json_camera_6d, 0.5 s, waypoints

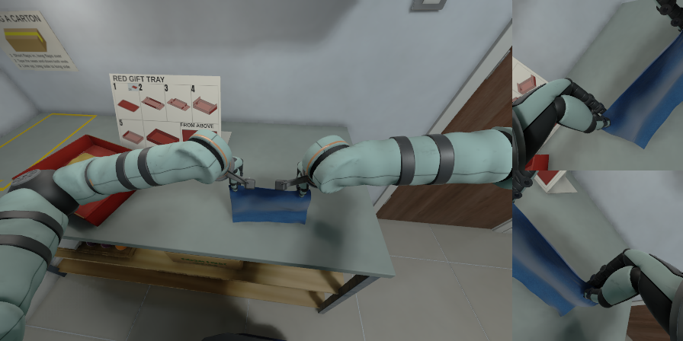R 115 49 499, 2 72 70, 6 -70 71, 0, tips 13 27 104, 18 38 104, 5 41 105. L -51 39 516, 2 72 70, -20 69 -70, 0, tips 12 -30 105, 18 -42 105, 2 -42 105. Base. Head 8 36. Camera 1312, -3 -68 -73
{"right": {"position": [0.115, 0.049, 0.499], "rotation": [-0.998, -0.028, 0.057, 0.060, -0.698, 0.714], "gripper": 0.000, "thumb": [0.013, 0.027, 0.104], "index": [0.018, 0.038, 0.104], "middle": [0.005, 0.041, 0.105]}, "left": {"position": [-0.051, 0.039, 0.516], "rotation": [0.979, 0.130, -0.158, -0.203, 0.686, -0.699], "gripper": 0.000, "thumb": [0.012, -0.030, 0.105], "index": [0.018, -0.042, 0.105], "middle": [0.002, -0.042, 0.105]}, "base": [0.000, 0.000, 0.000], "head": [0.138, 0.629]}

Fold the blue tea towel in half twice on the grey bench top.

{"right": {"position": [0.122, 0.043, 0.551], "rotation": [-0.998, -0.032, 0.056, 0.063, -0.635, 0.770], "gripper": 0.000, "thumb": [0.014, 0.046, 0.097], "index": [0.015, 0.026, 0.098], "middle": [0.004, 0.034, 0.102]}, "left": {"position": [-0.046, 0.032, 0.567], "rotation": [0.979, 0.127, -0.159, -0.204, 0.624, -0.755], "gripper": 0.000, "thumb": [0.014, -0.052, 0.096], "index": [0.016, -0.026, 0.098], "middle": [0.004, -0.035, 0.102]}, "base": [0.000, 0.000, 0.000], "head": [0.138, 0.629]}
